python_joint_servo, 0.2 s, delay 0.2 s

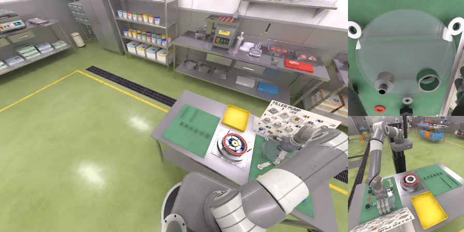R joints 39 69 7 63 -24 55 -34, 633 -398 29, 2 -1 -100, 98 -18 2, 152, tips 0 -115 160, 30 113 163, 0 113 163, -30 112 163. Torso joints 906. Base. Camera 7 187 911, 55 25 -80, 41 -91 0
arm.servo_j([0.679, 1.201, 0.131, 1.107, -0.414, 0.962, -0.602])
arm.gripper.move(0.152)
arm.move_thumb(0.000, -0.115, 0.160)
arm.move_index(0.030, 0.113, 0.163)
arm.move_middle(0.000, 0.113, 0.163)
arm.move_ring(-0.030, 0.112, 0.163)
torso.move(0.906)
base.move(0.000, 0.000, 0.000)

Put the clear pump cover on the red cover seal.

arm.servo_j([0.678, 1.210, 0.130, 1.107, -0.411, 0.948, -0.596])
arm.move_thumb(0.000, -0.114, 0.160)
arm.move_middle(0.000, 0.112, 0.163)
arm.move_ring(-0.030, 0.113, 0.163)
